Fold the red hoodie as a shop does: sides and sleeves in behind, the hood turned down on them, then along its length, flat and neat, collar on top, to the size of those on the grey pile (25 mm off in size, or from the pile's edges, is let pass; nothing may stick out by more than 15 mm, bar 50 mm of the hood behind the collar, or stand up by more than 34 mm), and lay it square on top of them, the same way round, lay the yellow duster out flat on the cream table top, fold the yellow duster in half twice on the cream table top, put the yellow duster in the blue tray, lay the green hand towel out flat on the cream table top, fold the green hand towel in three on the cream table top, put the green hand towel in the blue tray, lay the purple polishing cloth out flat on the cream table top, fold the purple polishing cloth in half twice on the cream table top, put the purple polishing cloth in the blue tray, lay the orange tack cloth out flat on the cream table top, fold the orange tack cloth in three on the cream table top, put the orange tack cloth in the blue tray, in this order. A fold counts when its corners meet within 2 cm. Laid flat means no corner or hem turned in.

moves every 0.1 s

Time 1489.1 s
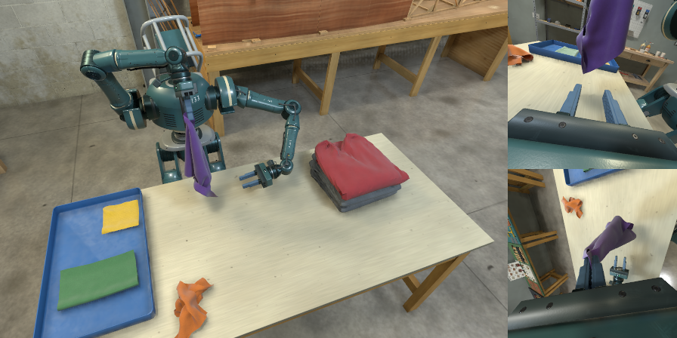C544 R445662478517587453458550576002e361624508 L486753485406514470469497595040e547713568

L482504481511510505500
L482505481512510504500
L482504481512510504500
L482503481511510505500
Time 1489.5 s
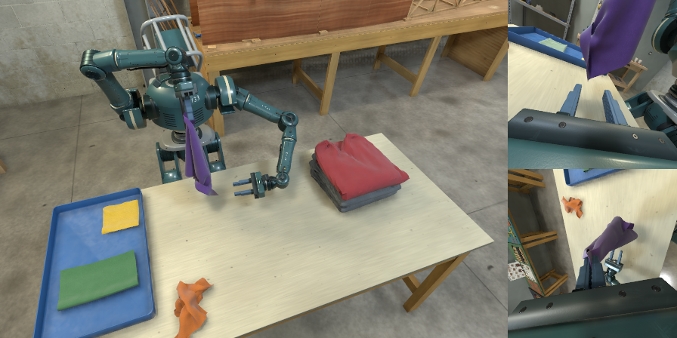C544 R445662478517587453458549576002e361624508 L478755476401510488486478596040e542719551

L483504481511510505500
L484503482510509504500
L490502489506505502500
hold
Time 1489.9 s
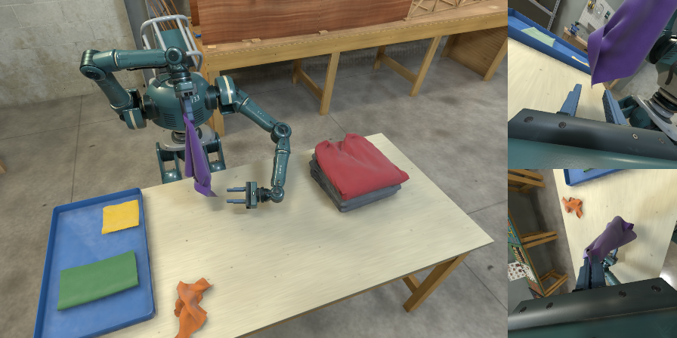C544 R445662478517587453458549576002e361624508 L472756469400505501500464593040e533723537

hold
hold
hold
hold
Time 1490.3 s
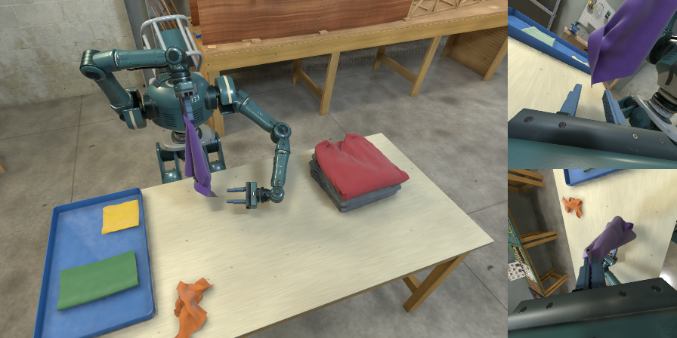C544 R445662478517587453458549576002e361624508 L472756469400505501499464593040e533723537

hold
hold
hold
hold
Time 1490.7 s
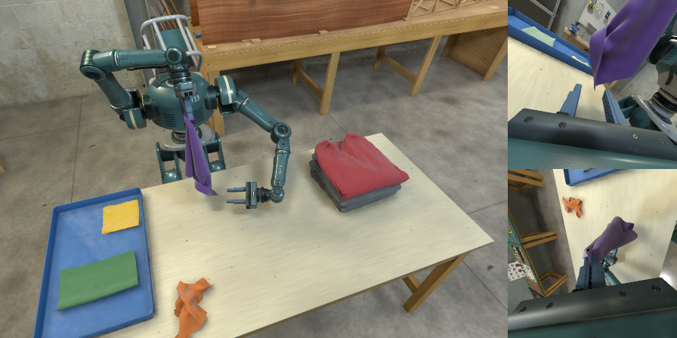C544 R445662478517587453458549576002e361624508 L472756469400505501499464593040e533723537

hold
L498500500
L491501501
L484502502
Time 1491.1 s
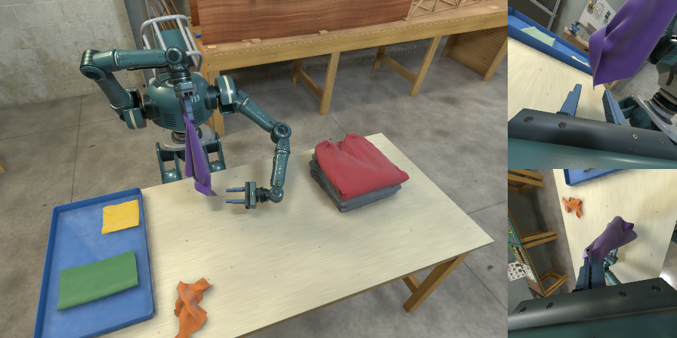C544 R445662478517587453458549576002e361624508 L470756469400505501499464593040e533723537

L481503502
L479503502e498500497
L479503502
L481502502
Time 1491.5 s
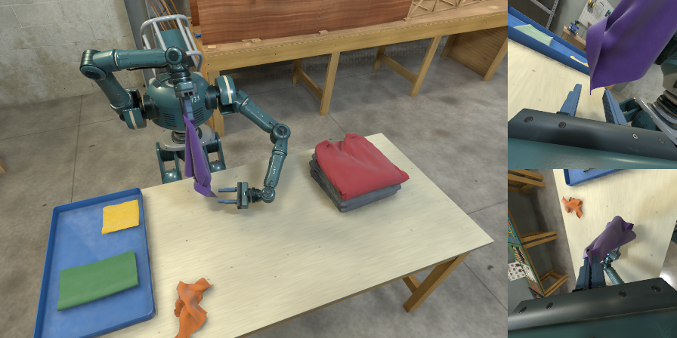C544 R445662478517587453458549576002e361624508 L461758470400505501499464593040e532724536

L489502502
hold
L500500500
L500500500500500500460
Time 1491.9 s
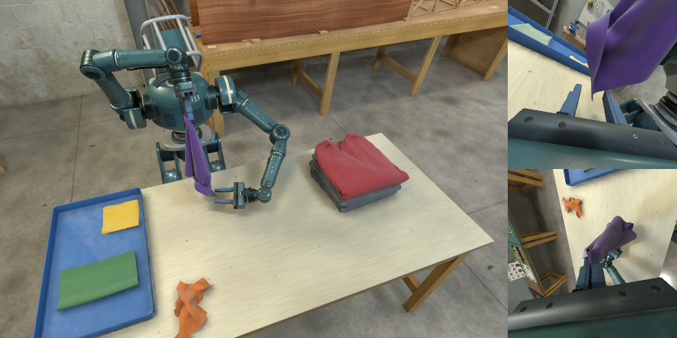C544 R445662478517587453458549576002e361624508 L459758470400505501499464593040e532725536

hold
hold
hold
hold
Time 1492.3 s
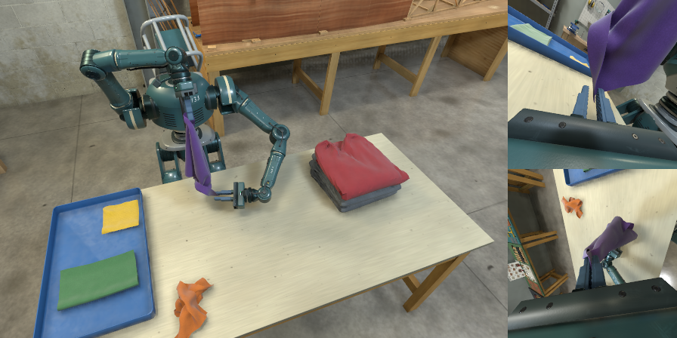C544 R445662478517587453458549576002e361624508 L459758470400505501499464593011e532725536

hold
hold
hold
hold
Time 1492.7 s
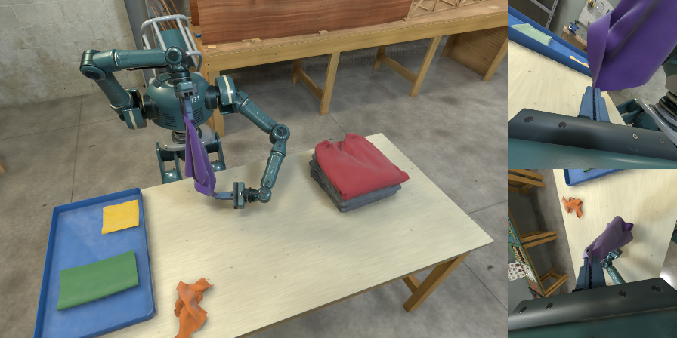C544 R445662478517587453458549576002e361624508 L459758470400505501499464593002e532725536

hold
hold
hold
hold
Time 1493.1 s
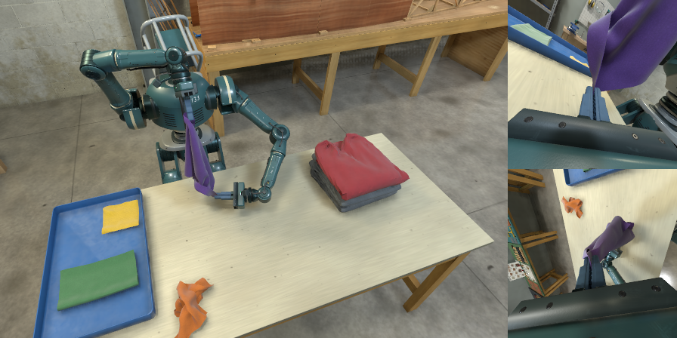C544 R445662478517587453458549576002e361624508 L459758470400505501499464593002e532725536

hold
hold
hold
hold
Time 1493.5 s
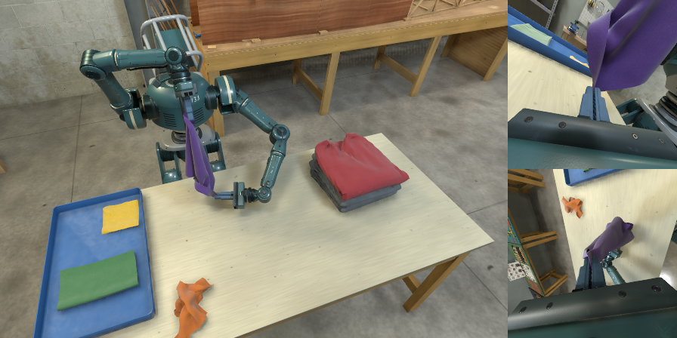C544 R445662478517587453458549576002e361624508 L459758470400505501499464593002e532725536

hold
hold
hold
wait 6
R492505497499494501500 L507492503499497498500
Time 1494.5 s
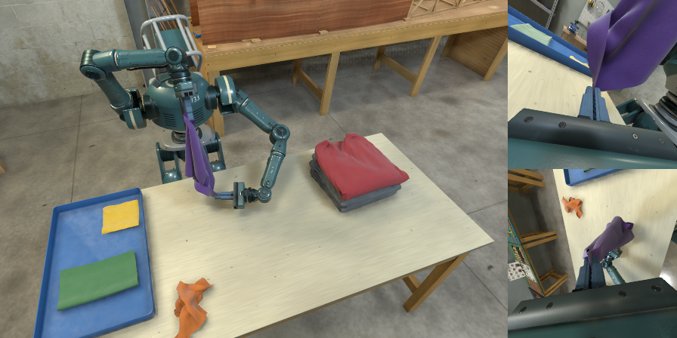C544 R444662478517587453457550576002e361624508 L459758470400505501499465593002e532725536

R484510494499487502500 L513483506497495495500
R480511493499485502500 L515480508497494494500
R480511493499485502500 L515481508497493495500
R480511493499485502500 L517481507496493496500
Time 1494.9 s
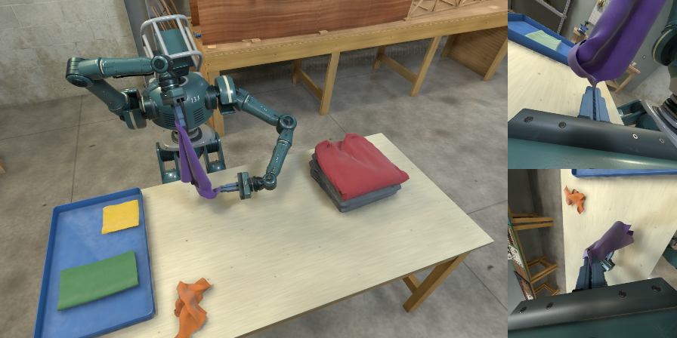C544 R437667475524586455442549565002e349628502 L465750473401513491488469594002e540718546

R480512493499485502500 L517480508496494495500
R480512492498485502500 L516481508497494495500
R480512493499485502500 L516481507497493495500
R480512493499485502500 L516482508497493495500
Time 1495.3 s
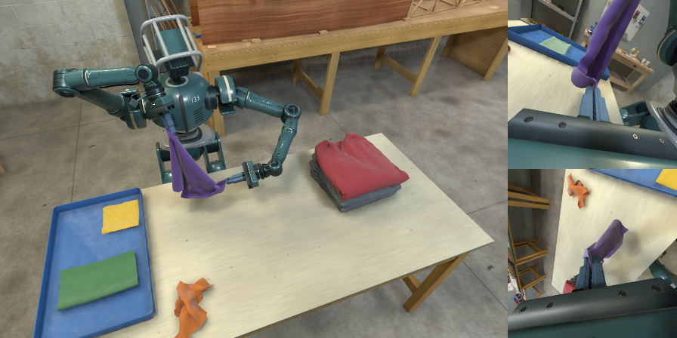C544 R427673471532586461426548546002e337636497 L473741477404521479474476594002e546710557

R481513493499485502500 L516481508497493495500
R481513493499485502500 L515480507496494495500
R482513493498485502500 L515480506497494495500
R484516494498485500500 L511480505504494496500
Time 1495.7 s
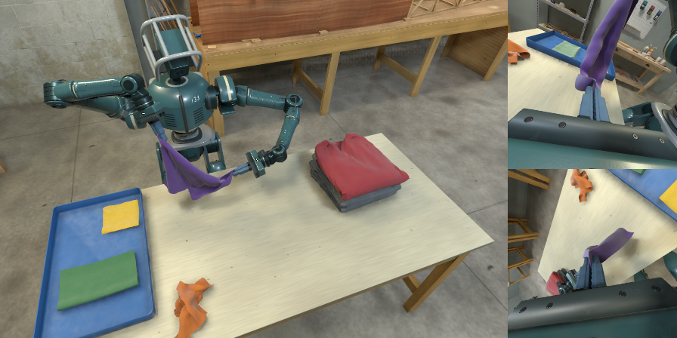C544 R419679468539586467416548526002e326645494 L480732481409527469463481591002e549704568

R486519495498484498500 L508480504511494497500
R486519495498484497500 L506481503513494497500
R486520495497484497500 L506480503514495497500
R486520496497483497500 L506480504514495497500
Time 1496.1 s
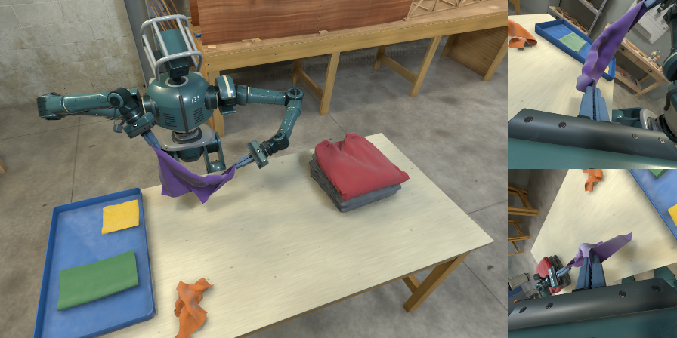C544 R413688466550583475415552502002e315658492 L482723482413538468455466582002e550698572

R486521496498483497500 L507480504514494497500
R486520495498484497500 L507480504514494497500
R486519496497484497500 L506480504514495497500
R485519496497483497500 L506480504513495497500
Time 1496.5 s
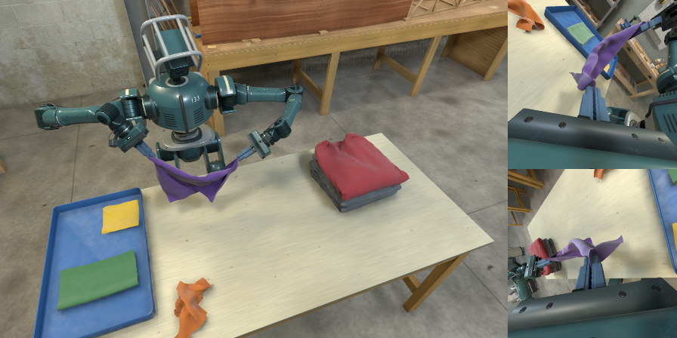C544 R406697464559580486420556479002e306671494 L485714484418548469446452569002e550694574

R485520496498483497500 L506481504513494497500
R485521496498484497500 L506481504514494497500
R486519496497485497500 L505481504513495497500e499488495
R491511497498490498500 L503488503508497498500
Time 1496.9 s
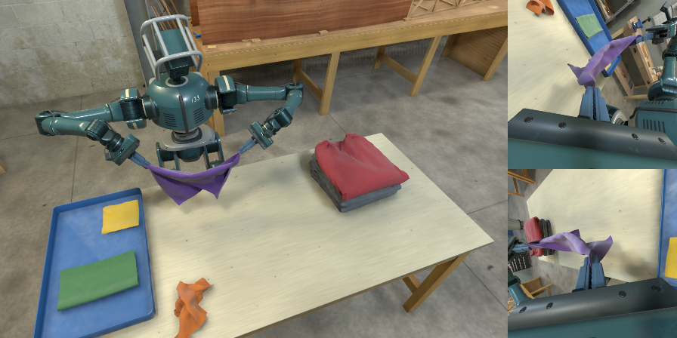C544 R400705462564576498430558460002e301680497 L488706486423557473439443554002e550690572

hold
R500500500
hold
hold
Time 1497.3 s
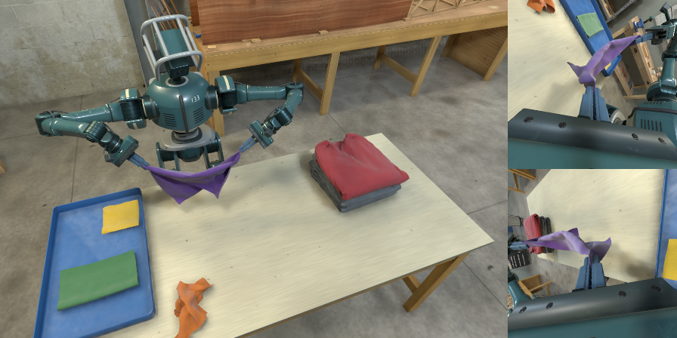C544 R400705462564576499430558458002e300681497 L488705486423558473438442553002e550689572

hold
hold
hold
hold
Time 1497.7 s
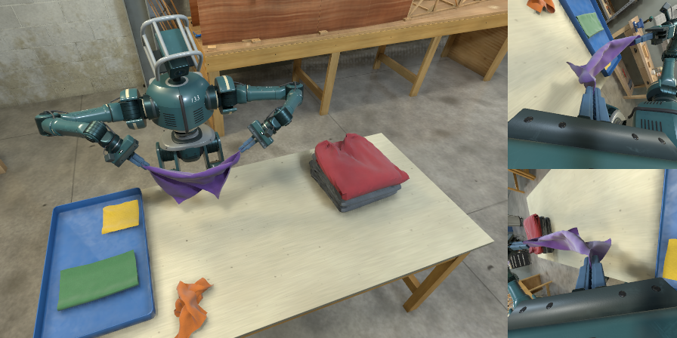C544 R400705462564576499430558458002e300681497 L488706486423558473438442553002e550689572

hold
hold
hold
hold
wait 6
